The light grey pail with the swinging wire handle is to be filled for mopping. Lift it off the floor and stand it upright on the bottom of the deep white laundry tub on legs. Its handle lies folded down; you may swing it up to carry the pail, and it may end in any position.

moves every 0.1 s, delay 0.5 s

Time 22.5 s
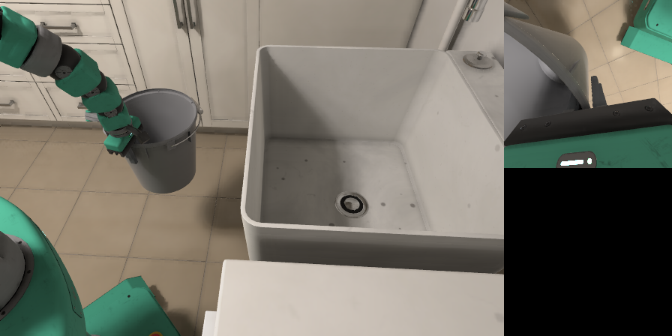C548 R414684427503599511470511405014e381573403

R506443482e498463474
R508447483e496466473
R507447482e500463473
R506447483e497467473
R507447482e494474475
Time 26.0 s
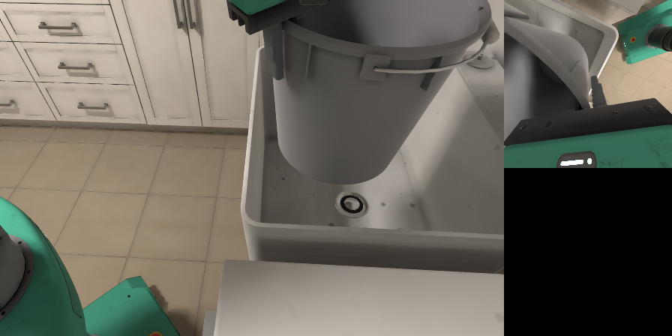C548 R512568350509599507414512450014e446498339

R515540513e521523508
R518535516e521522507
R519532517e522522506
R520530516e521522506
R518531514
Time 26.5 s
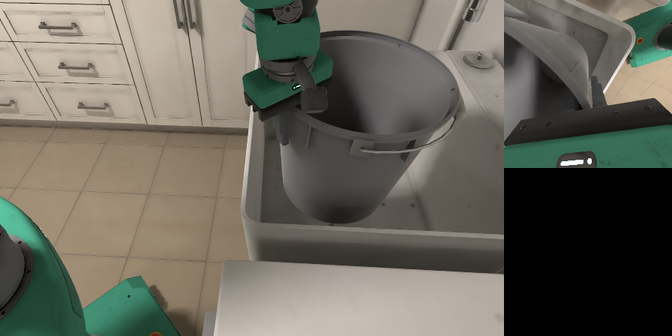C548 R516597352509599507414511451014e452510345

R514528512
R511527510
R509525507
R507523505
R503521504
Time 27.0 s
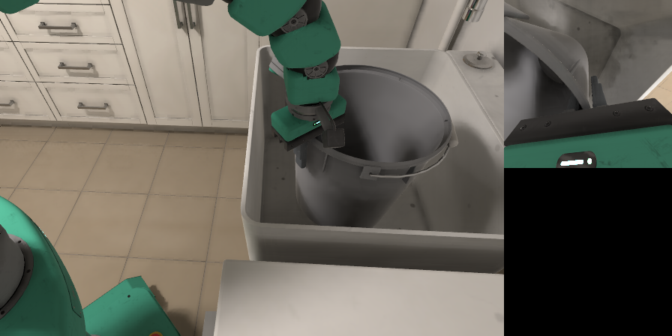C548 R526618360509599506414511450014e465524350

R502518503
R501508503
hold
hold
R500497500
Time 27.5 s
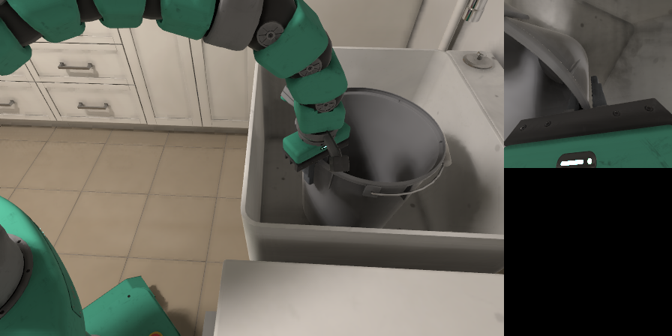C548 R531635364509599507414511451014e474536351

R500497500500500497500
hold
R500500500
R500506500
R500509500
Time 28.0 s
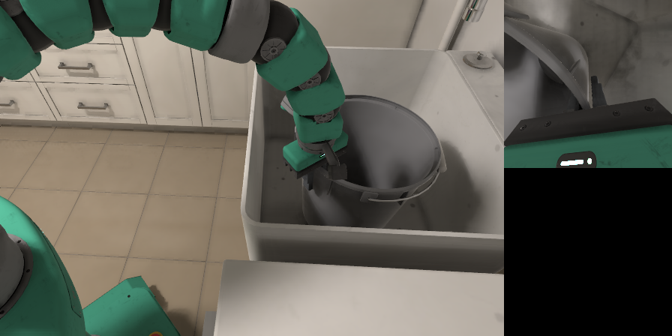C548 R532639364509599507414512450014e476539352

R500510500
R500509500
R500508501
R500504500
R500501500
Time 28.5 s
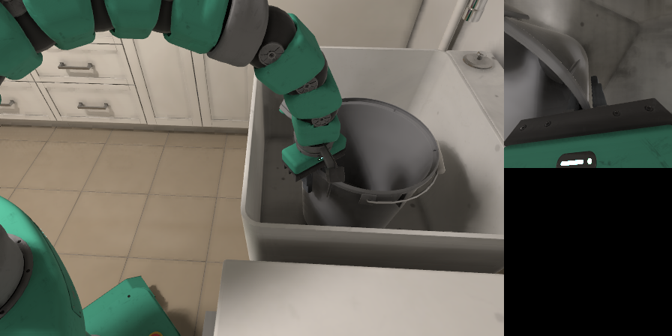C548 R532642365510599506414512451014e476540353

hold
hold
R500502501500500500540
R500502501500500500540
R500502500500500499540
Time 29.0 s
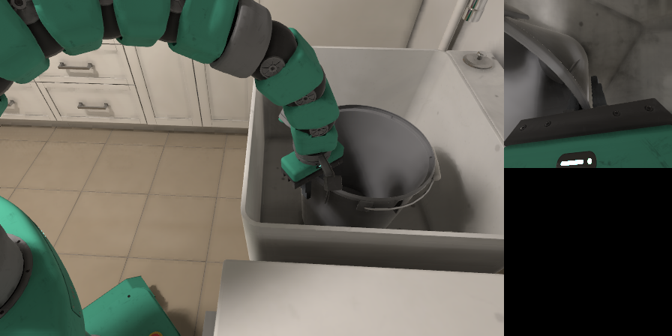C548 R532646364511599506414512450014e477544353

R499499499500500499517
hold
hold
R500495500
R499486499
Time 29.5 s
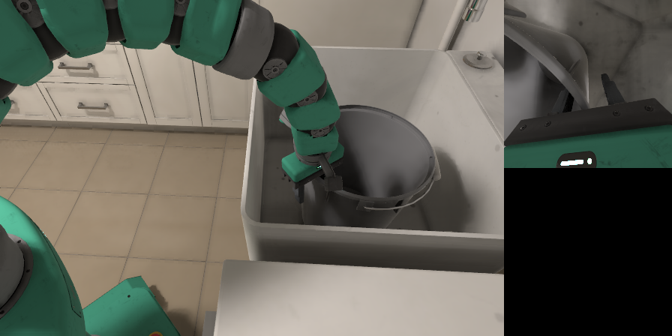C548 R532647365510599506414512450054e478544353

R498475498
R496463498
R495455497500500500540
R494449496500500500540
R492449496500500501540
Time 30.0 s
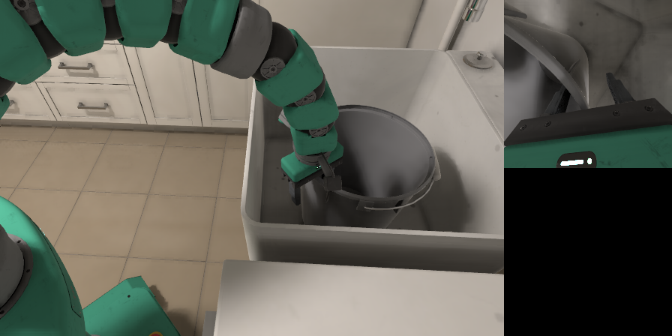C548 R532646365511599506414512450066e477544353

R489449494500500501518
R485451491
R481457488e475476495
R477463487
R478471487
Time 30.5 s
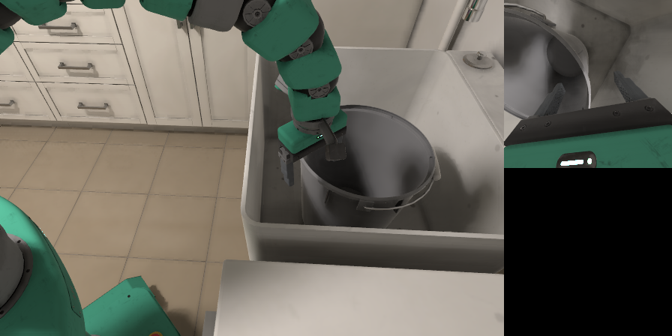C548 R529624363511599506414513450106e470530352

R483479490
R490488494
hold
hold
hold
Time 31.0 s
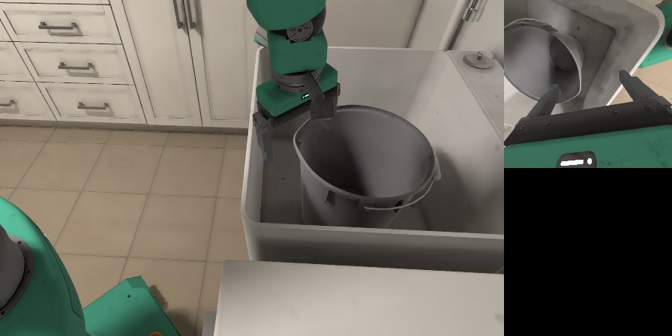C548 R519602357511599507414513450110e457515349

hold
hold
hold
hold
hold
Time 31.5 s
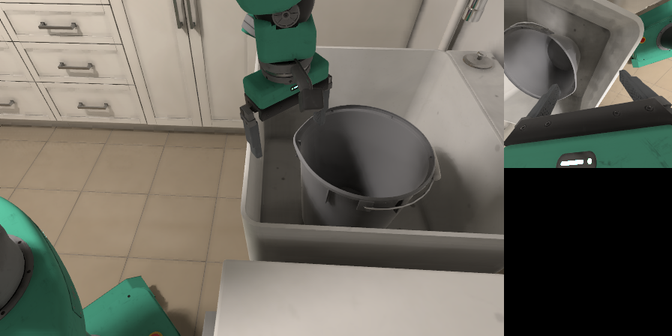C548 R516598355510599506414512450110e452511348

hold
hold
hold
hold
hold
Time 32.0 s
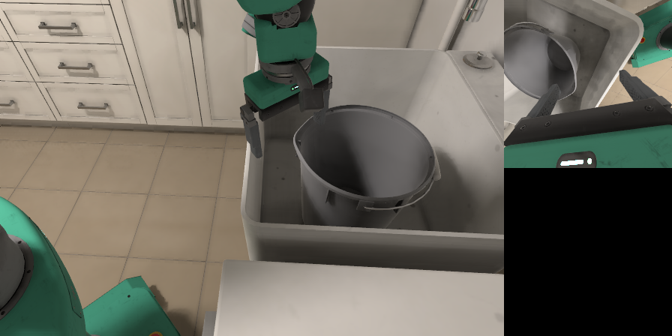C548 R516598355510599506414512450110e452511347

hold
hold
hold
hold
hold
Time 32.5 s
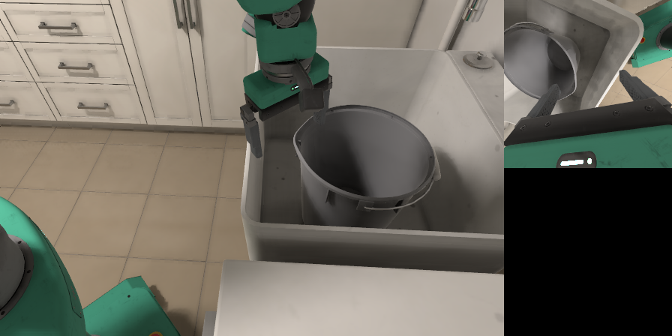C548 R516598355510599506414512450110e452511347

hold
hold
hold
hold
hold
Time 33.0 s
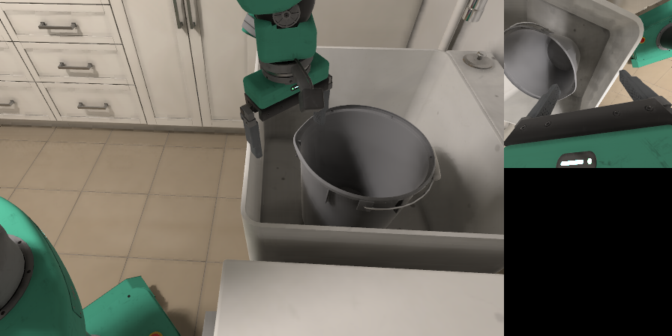C548 R516598355510599506414512450110e452511347

done
